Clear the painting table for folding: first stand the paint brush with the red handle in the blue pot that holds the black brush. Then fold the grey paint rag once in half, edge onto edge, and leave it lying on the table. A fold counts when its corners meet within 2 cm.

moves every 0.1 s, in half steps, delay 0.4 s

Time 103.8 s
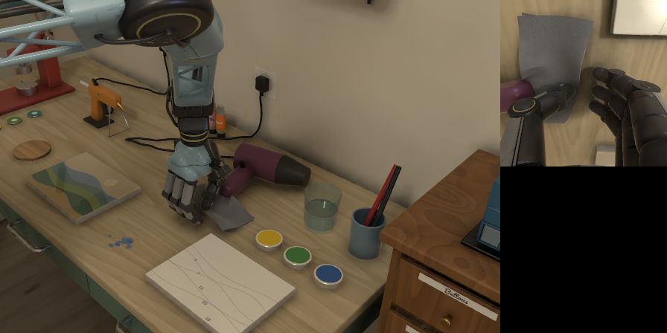C532 R472689504500600500429500430029t500472676i530522678m500525678r470523678e473541418

R525402523i500508500m500508500e490458485
R534400528e488458490
R535398529e487458493
R533400530e487462496
R533404530e486464498
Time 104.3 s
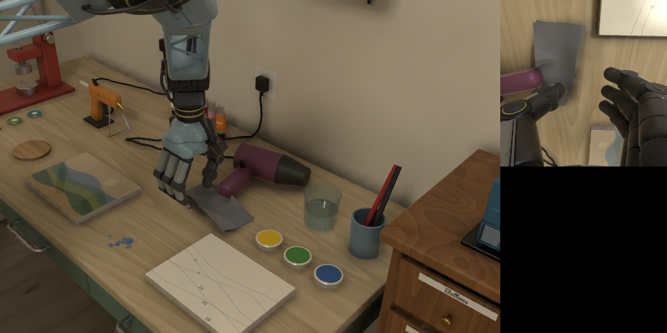C532 R471674503500600500428500430055t500460676i530538678m500538678r470538678e471530413

R528420524e489472501
R521438519e492478502
R512468510e496490502
Re498498501
R500500500
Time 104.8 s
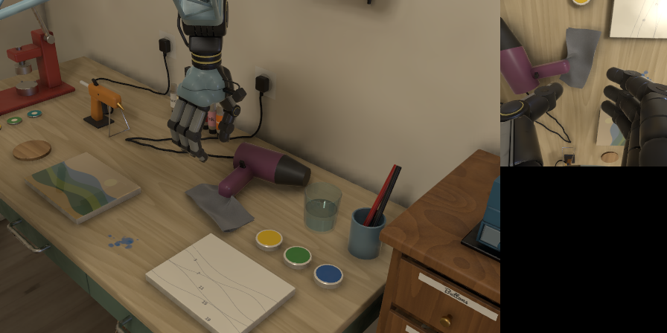C532 R481646511500600500428500430064t500455676i530543678m500543678r470543678e467519411

hold
R498500501499502498500
R486506516500512496500
R469512536500526491500
R451516558498540487500
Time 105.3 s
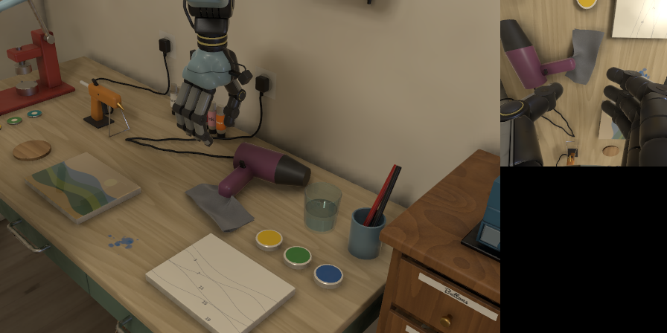C532 R483640513499600500428500430064t500455676i530543678m500543678r470543678e466516411

R443520569499550485500
R437522574499556485500
R435522575501558484500e459492610
R434528578500558482500e455504616
R433536581498560483500
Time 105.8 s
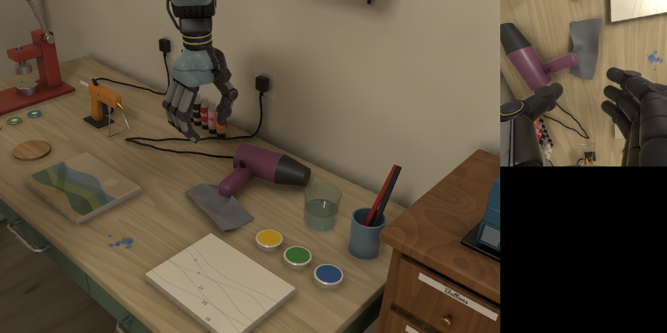C532 R478642519505600499418503443064t500455676i530543678m500543678r470543678e463513420

R433542581498560483500
R434548578500558482500
R434552578500558482500
R433556581500560482500
R441550574499554485500
